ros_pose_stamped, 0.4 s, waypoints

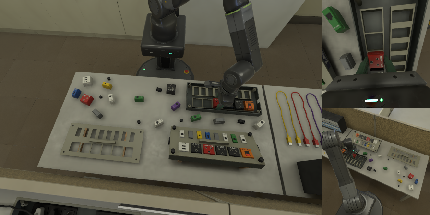R 485 308 751, 0 0 -100, -100 0 0, 44. Base. Camera 843 76 1430, -41 -6 -91, -10 99 -2
pose: {position: {x: 0.4846, y: 0.3081, z: 0.7506}, orientation: {x: -0.708, y: 0.706, z: 0.001, w: 0.003}}
gripper: {position: 0.0437}
base: {forward: 0.0000, left: 0.0000, turn_left: 0.000}

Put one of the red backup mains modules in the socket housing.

pose: {position: {x: 0.4844, y: 0.3078, z: 0.7497}, orientation: {x: -0.708, y: 0.706, z: 0.000, w: 0.001}}
gripper: {position: 0.0587}
base: {forward: 0.0000, left: -0.0001, turn_left: 0.000}
